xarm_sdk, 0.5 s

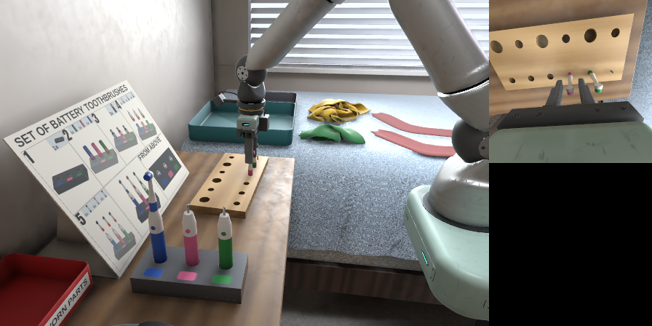R 514 -161 76, 0 0 -100, -8 -100 0, 31. Base. Camera 386 698 467, 15 -89 -43, -99 -16 -1
arm.set_servo_cartesian([513.9, -161.2, 76.4, 179.9, -0.2, -4.7])
arm.set_gripper_position(236)
base.move(0.0, 0.0, 0.0)

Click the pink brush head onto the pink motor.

arm.set_servo_cartesian([515.4, -160.0, 40.9, 179.9, -0.3, -4.7])
base.move(0.0, 0.2, 0.0)
